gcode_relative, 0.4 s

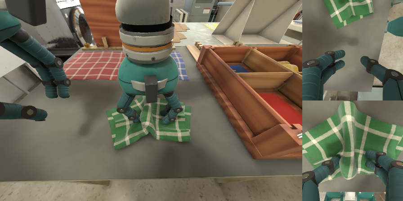R 318 2 24, 0 -2 -100, 9 -100 2, 50, tips 0 -34 145, 12 33 147, -12 33 147. L 299 174 101, 0 0 -100, -100 -2 0, 30, tips 0 24 146, 12 -23 147, -12 -23 147. Base. Head 0 48. Camera 187 0 226, 67 0 -74, 0 -100 0

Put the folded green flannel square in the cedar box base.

T1 G91 G1 X0.4 Y0.0 Z-1.9 A0.0 B0.0 C0.0 S40.5
T1 M100 (thumb) 0.0 5.2 0.0
T1 M100 (index) 0.0 -5.2 0.0
T1 M100 (middle) 0.0 -5.2 0.0
T2 G91 G1 X0.0 Y0.0 Z0.0 A0.0 B0.0 C0.0 S30.5
